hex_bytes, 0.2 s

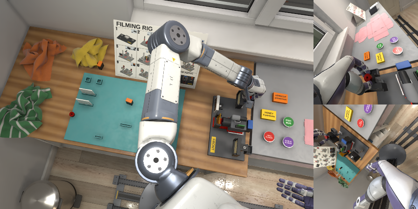R 455 861 -13, -94 -4 33, 4 97 24, 96, tips 15 -12 123, 21 106 124, 4 106 125, -13 107 122, -28 104 102. L 401 973 359, 0 100 -2, -99 0 -14, 16, tips 16 -30 124, 24 -62 125, 7 -61 125, -10 -42 56, -22 -41 51. Base. Camera 1139, 0 95 31, 100 0 0

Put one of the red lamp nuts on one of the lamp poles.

8008008008008008000008008008008008008008008008008008008008008008007F47FD7F480680898EFAB800800800800800800800800800800800800800800800800800800
